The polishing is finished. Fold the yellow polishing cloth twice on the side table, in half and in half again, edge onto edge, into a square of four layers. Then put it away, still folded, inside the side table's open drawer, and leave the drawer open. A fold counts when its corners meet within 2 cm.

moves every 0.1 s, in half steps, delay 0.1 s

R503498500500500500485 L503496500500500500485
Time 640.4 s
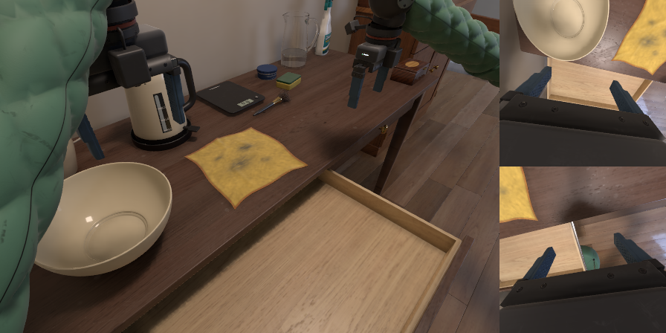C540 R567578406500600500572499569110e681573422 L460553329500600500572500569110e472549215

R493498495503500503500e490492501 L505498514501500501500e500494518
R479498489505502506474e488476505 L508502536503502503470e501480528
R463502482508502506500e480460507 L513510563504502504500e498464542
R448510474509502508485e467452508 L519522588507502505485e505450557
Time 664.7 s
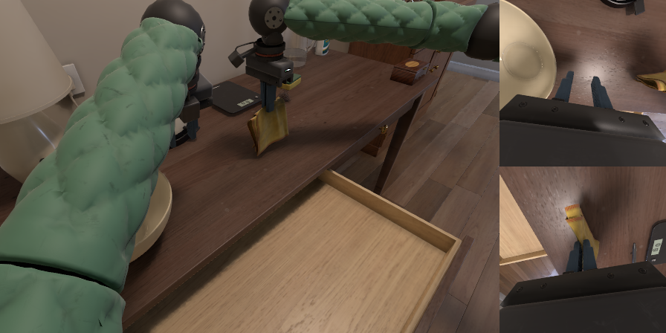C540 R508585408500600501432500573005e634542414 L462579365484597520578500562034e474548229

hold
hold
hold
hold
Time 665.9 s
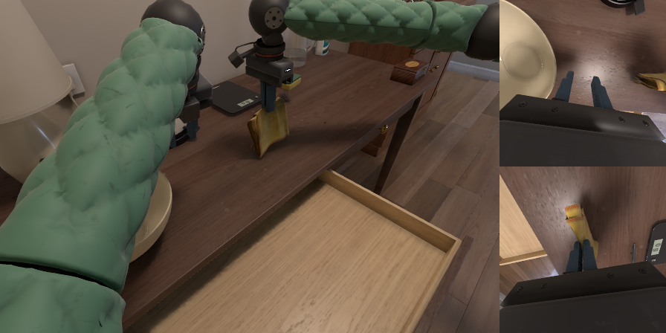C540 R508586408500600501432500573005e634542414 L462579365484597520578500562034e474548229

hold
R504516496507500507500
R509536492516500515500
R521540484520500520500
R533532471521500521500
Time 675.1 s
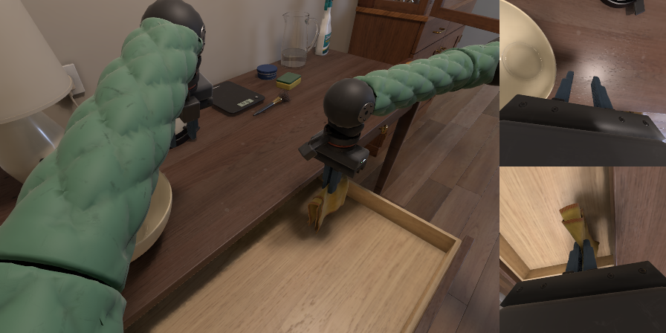C540 R542616364500600500431500573005e655560420 L462579365484597520578500562034e474548230

R536540462
R547536450
R551532446
R551534449
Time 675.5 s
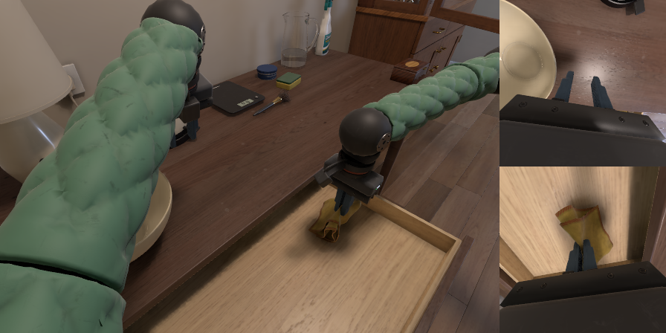C540 R550625355500600501431499573005e658566420 L462579365484597520578500562034e474548229

R551540446
R550542448
R547540453e509528495
R542536457
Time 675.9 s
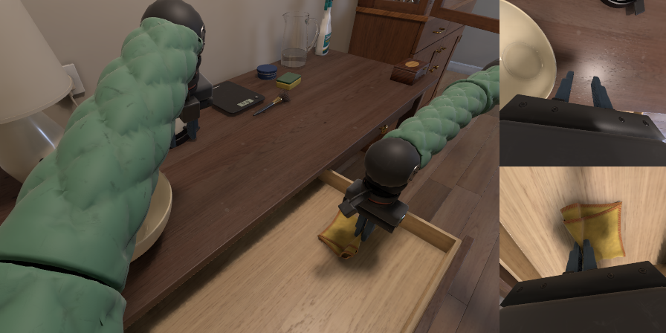C540 R561634344500600501431499573005e661572419 L462579365484597520578500562034e474548229

R533528465
R527518473500500500514
R519508483500500500511
R515502487
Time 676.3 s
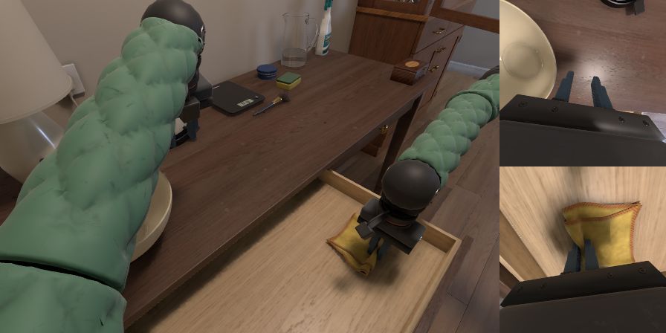C540 R567640337500600501431499573018e663577418 L462579365484597520578500562034e474548230

R509498492
hold
hold
hold
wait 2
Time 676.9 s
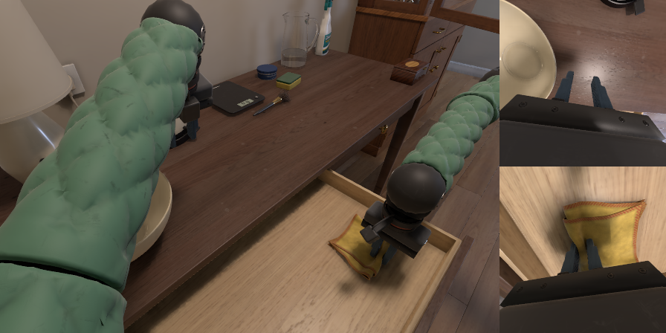C540 R568640336500600501431500573016e663577418 L462579365484597520578500562034e474548230

R506494495500500500512
R509490492500500500518
R509476492
R504460496500500500514
R504450499
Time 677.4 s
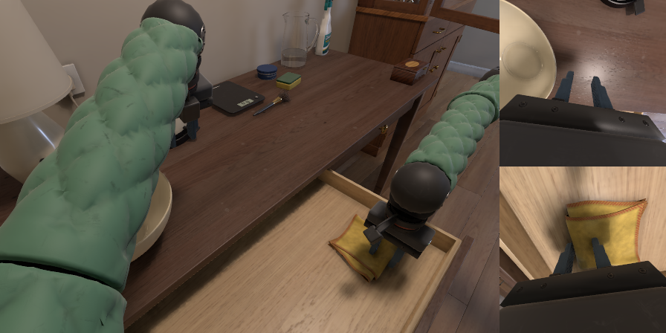C540 R569638335500600501431500573034e663577418 L462579365484597520578500562034e474548230

R504442502500500500515
R509424510
R516406521500500500507e515448516
R523404535e536444522
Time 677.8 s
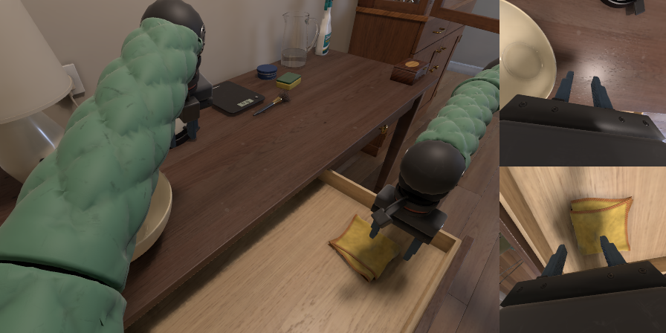C540 R570625336500600501431500573063e663571420 L462579365484597520578500562034e474548230

R533410549e551446521
R543428561
R547442568
R545460562
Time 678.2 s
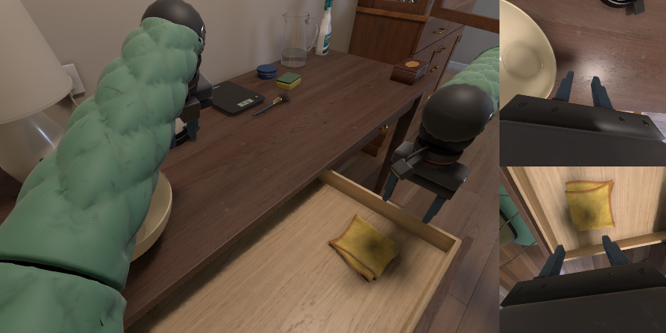C540 R577607346500600501431499573070e674558425 L462579365484597520578500562034e474548230

R533476546
R517490525
R505494509
hold
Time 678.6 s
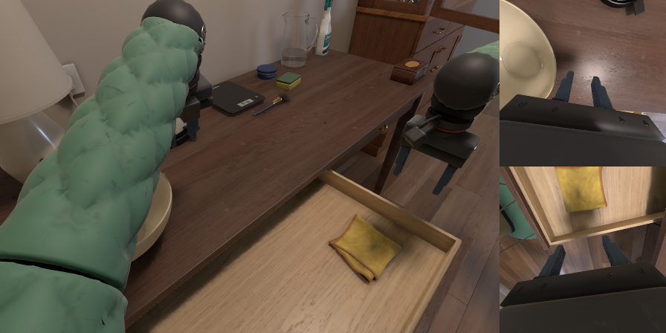C540 R584601356500600500431500573070e687554427 L462579365484597520578500562034e474548229

L500496497
hold
L501496499
R501498499
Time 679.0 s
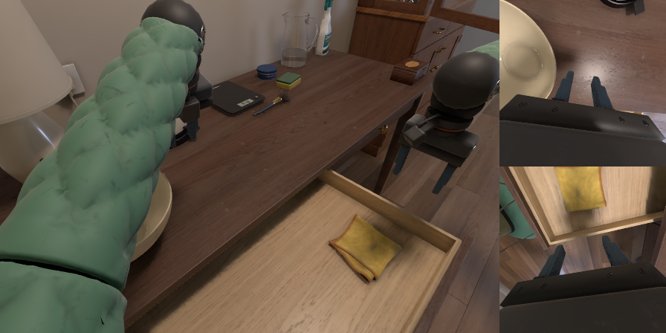C540 R584601356500600501431500573070e687554427 L462579365484597520578500562034e474548230

hold
hold
hold
hold
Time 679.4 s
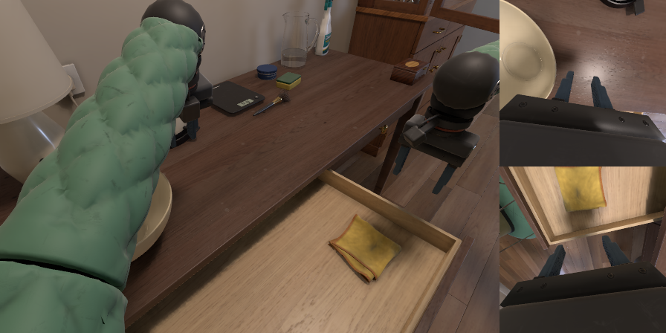C540 R583601356500600501431500573070e687554427 L462579365484597520578500562034e474548230

hold
hold
hold
hold
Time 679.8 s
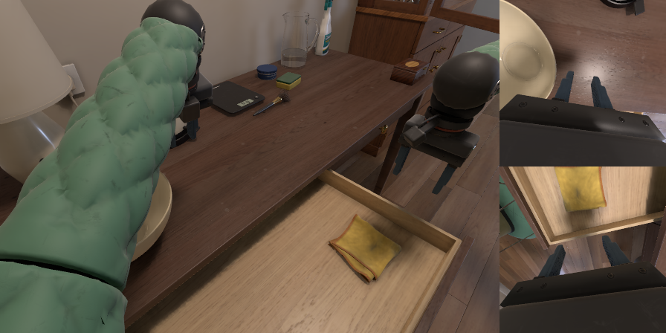C540 R583601356500600501431500573070e687554427 L462579365484597520578500562034e474548230

done
